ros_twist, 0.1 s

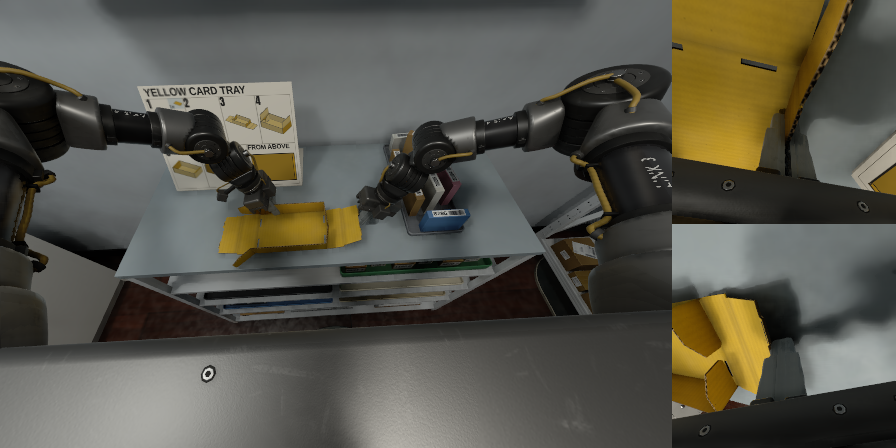R 476 -97 23, 0 42 -91, 2 -91 -42, 0. L 528 161 21, 1 -28 -96, 100 2 1, 2. Base. Head -3 58. Camera 116 -4 584, 53 -3 -85, -5 -100 0

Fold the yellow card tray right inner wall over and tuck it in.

right_twist: {linear: {x: 0.000, y: 0.000, z: 0.000}, angular: {x: 0.00, y: 0.00, z: 0.00}}
right_gripper: {position: 0.000}
left_twist: {linear: {x: 0.000, y: 0.000, z: 0.000}, angular: {x: 0.00, y: 0.00, z: 0.00}}
left_gripper: {position: 0.000}
cmd_vel: {linear: {x: 0.000, y: 0.000}, angular: {z: 0.00}}
head: {pan: 0.00, tilt: 0.00}
